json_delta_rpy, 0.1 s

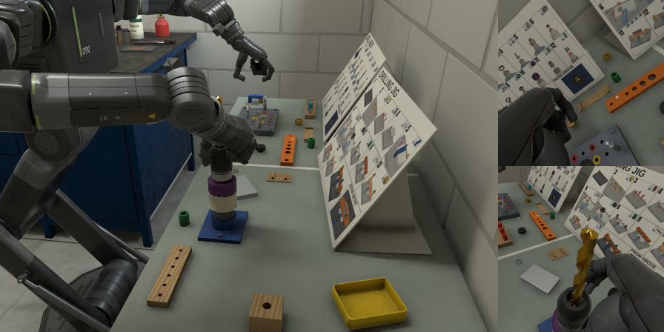R 438 -257 974, -29 37 -88, 79 61 -1, 52, tips 15 13 125, 24 81 126, 6 80 125, -10 40 66, -21 40 59. L 431 272 972, 0 0 -100, -100 0 0, 33, tips 15 -14 108, 16 -80 109, 6 -44 74, -10 -41 66, -22 -40 60. Base. Camera 595 -978 1334, -13 88 -46, 99 14 -1

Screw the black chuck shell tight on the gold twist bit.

{"right": {"position": {"x": 0.3, "y": 1.1, "z": 0.0}, "rotation": {"roll": -0.1, "pitch": -0.2, "yaw": 10.8}, "grip": 0.55}, "left": {"position": {"x": 0.4, "y": -0.3, "z": -0.1}}}
